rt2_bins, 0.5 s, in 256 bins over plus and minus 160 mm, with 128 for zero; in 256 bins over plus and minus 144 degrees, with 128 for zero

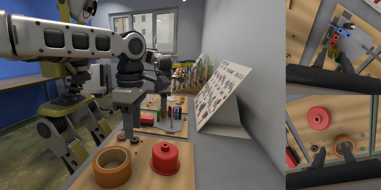R 410 -268 123, 0 0 -100, 1 -100 0, 44. L 437 59 58, 0 0 -100, 27 -96 0, 38. Base. Camera 542 -583 323, -29 91 -30, 95 30 -2

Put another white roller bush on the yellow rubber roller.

0 128 128 128 128 128 128 152 107 160 160 128 128 128 173 128 128 128
